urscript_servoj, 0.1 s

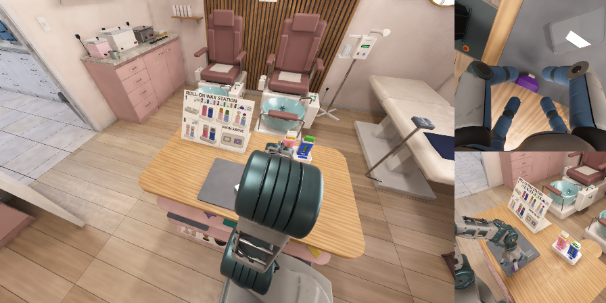R joints -76 80 1 136 1 43 12, 363 141 925, 1 -1 -100, 96 -27 1, 58, tips 0 -38 157, 38 0 157, 0 38 157, -38 0 158. Torso joints 596. Base. Camera 15 188 1567, 64 21 -74, 31 -95 0
servoj([-1.3336, 1.3945, 0.0141, 2.3649, 0.0181, 0.7562, 0.2024])
rq_move(163)
set_thumb([0.000, -0.038, 0.157])
set_index([0.038, 0.000, 0.157])
set_middle([0.000, 0.038, 0.157])
set_ring([-0.038, 0.000, 0.158])
set_torso([0.596])
set_base([0.000, 0.000, 0.0000])

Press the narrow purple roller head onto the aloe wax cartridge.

servoj([-1.3579, 1.3675, 0.0248, 2.3466, 0.0327, 0.7660, 0.4805])
rq_move(118)
set_thumb([0.000, -0.053, 0.157])
set_index([0.053, 0.000, 0.157])
set_middle([0.000, 0.053, 0.157])
set_ring([-0.053, 0.000, 0.158])
set_base([0.000, 0.000, -0.0002])
